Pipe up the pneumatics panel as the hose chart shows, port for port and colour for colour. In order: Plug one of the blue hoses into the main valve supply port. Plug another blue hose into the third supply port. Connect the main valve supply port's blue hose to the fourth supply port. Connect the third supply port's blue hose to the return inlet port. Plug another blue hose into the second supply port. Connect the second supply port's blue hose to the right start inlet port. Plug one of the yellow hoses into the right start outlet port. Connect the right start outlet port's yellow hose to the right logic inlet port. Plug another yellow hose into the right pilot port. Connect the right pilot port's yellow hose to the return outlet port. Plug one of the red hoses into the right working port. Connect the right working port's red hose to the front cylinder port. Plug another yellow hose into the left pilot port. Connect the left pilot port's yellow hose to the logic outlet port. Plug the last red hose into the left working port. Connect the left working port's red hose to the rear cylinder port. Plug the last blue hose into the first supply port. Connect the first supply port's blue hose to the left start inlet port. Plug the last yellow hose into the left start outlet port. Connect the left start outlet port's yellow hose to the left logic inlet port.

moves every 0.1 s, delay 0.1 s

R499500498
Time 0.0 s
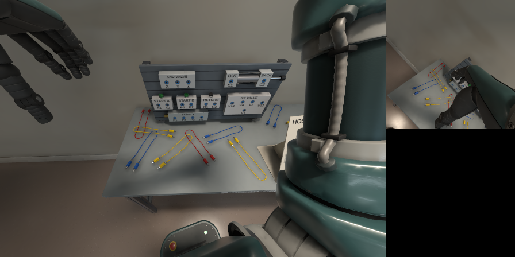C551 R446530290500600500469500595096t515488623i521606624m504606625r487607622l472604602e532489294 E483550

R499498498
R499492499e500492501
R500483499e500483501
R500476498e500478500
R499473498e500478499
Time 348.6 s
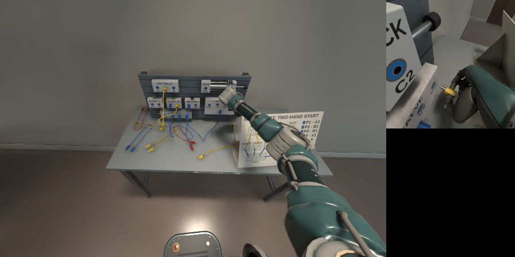C549 R563634402492589545600508502003t519533607i519558608m507545563r490543556l478542551e575586303 E495548

R499500505
R498499502t501505497
R498499501t501505498
R499499501
R500499501
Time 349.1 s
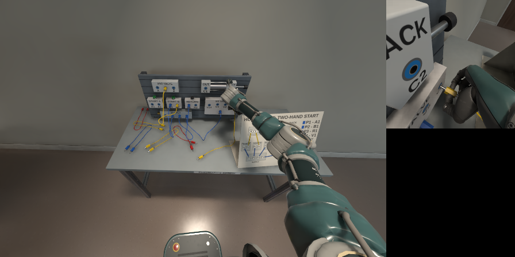C549 R564634405488589543599508511003t519533607i519558608m507545563r490543556l478542551e575585303 E495548

R500499501
R499498501
hold
hold
Rt502506497i501495498
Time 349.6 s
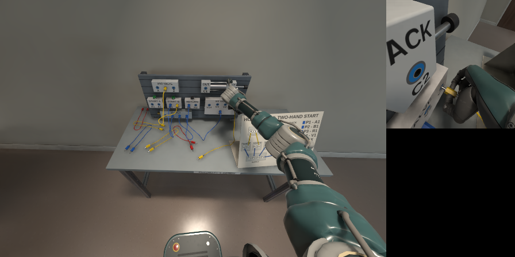C549 R564634406488589543599508511003t519533607i519558607m507545563r490543556l478542551e574585304 E495548

Rt502508496i501493497
R499499500t502510495i501492496
Rt502515492i502487492m500500501
R499498501t502518490i503484490
R499497502
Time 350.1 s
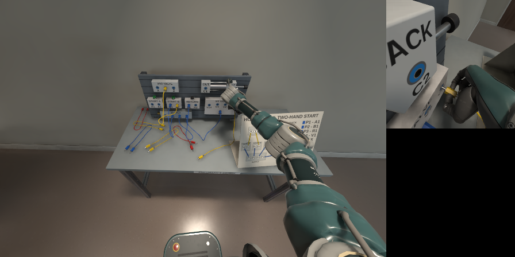C549 R564634406488589543599508511002t519534606i520558608m507545563r490543556l478542551e573585304 E495548

R497496504i502482489m500500499
R497496505
R497497505t504517491
hold
hold
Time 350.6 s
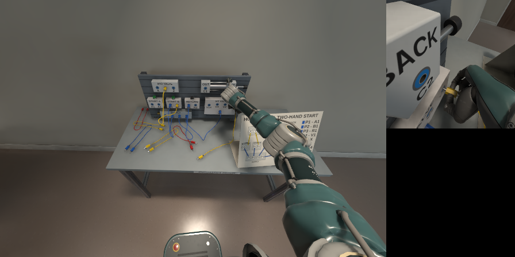C549 R564634408488589543599508511002t518535606i518558608m507545562r490543556l478542551e571584305 E495548

hold
R498498500t502510495i502490494
R498498499t500501500i500499500
R498498498t500499500i500501500
R498498495500501500500t500498500i500501500
R499499486500507499500t500498500i500501499
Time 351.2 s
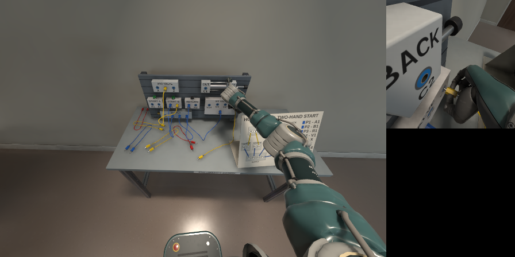C549 R564634407488589544599508511004t517533606i518560609m507545562r490543556l478542551e572584305 E495548

R500500479500513499500t500497501i500501499
R499499483500510500500t500497500i500502500
Ri500503500m500499502r500499501l500499501
Rt500500499m500499506r500497503
Rt500501500m500500507r500498506l501498505
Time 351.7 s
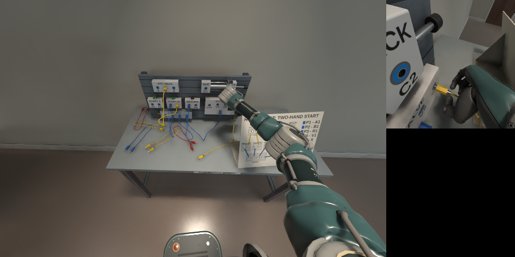C549 R564633402494589545600508498009t518530606i518562608m507545563r490542556l478541551e574586303 E495548

Rm500500506l501499504
Rm499500506r500500503l501498504
R499499498t500505500i500495500m499499505r500500505l500499505
Rl500500504
Ri500495500
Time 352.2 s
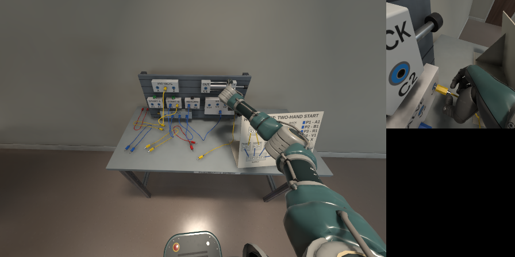C549 R564633402494589545600508498004t518533606i518561608m506543573r490540564l479538558e574586303 E495548

Rt500502500i501495500
Ri501495500
Rt500501500i501495500
Rt500502500i500495500
Rt500503500
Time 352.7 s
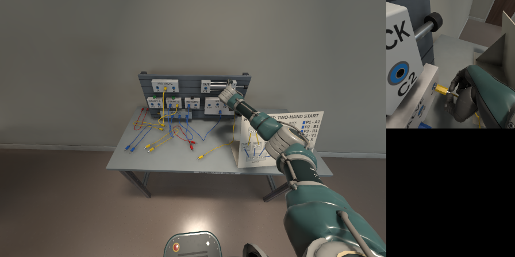C549 R564634402494589545600508498000t518536606i519555608m506543574r490540566l479539560e574586303 E495548

Rt500503500i500499500
Rt500503498i501495497
Rt500504497i501494496m500500498r500500498l500500498
hold
Rt501505497m500500497r500500497l500500498
Ri502493496m500500497r500500497l501501498
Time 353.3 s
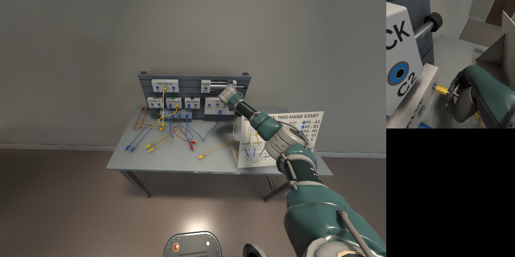C549 R564634402494589545600508498000t517537606i519553608m506543572r490540564l478539558e574586303 E495548

Rt501506497m500500497r500500497l501501498
R499498499t501507496i502492495m500500497r500500497l501501498
R498497502i500491494m500500497l500500498
R497497505t500509496r500501498l500500498
R495497509t500510495i496491494m500501498
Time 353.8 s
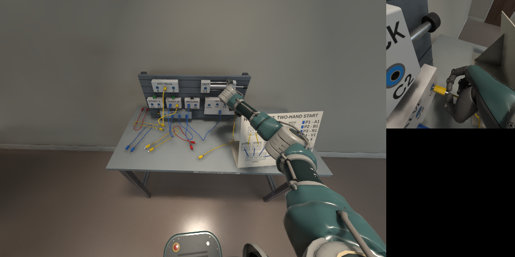C549 R564633402494589544600508498000t517535607i525552608m506543567r490540560l479540555e573585304 E495548

R495497511t501512494
R496498511500500500500t503511494i499495499
R497499513t503512494i500494498
R497500511t503512494i500493497
R497500509t503513493i501492496r500501500
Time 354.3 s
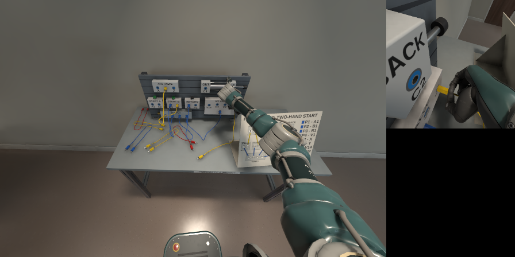C549 R563632406494589544600508497000t516537606i520548605m506544566r490541559l479540554e569584308 E495548

Rr500501499
R497501508t503514493
Rt503514492l500501499
Rt503513494i501492496m500501498r499501498l500501498
Rt502507497i500496499m500500497r499501497
R499503506t502501500i500501501m500500497l500501498
R501505501t501500500m500500499r500500499
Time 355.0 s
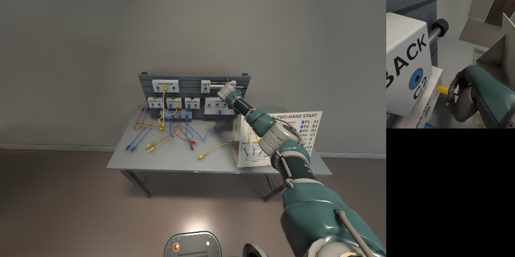C549 R563632406494589545600507498000t516539605i520549605m506545564r490543557l478541552e569584308 E495548

R502505497m500500502r500500501l501500501
R502504496i500501502m500500503r500499503l501499502
R500502496m500499503r500499503l501499503
Rm500500503l500499502
Rm500500502r500500501
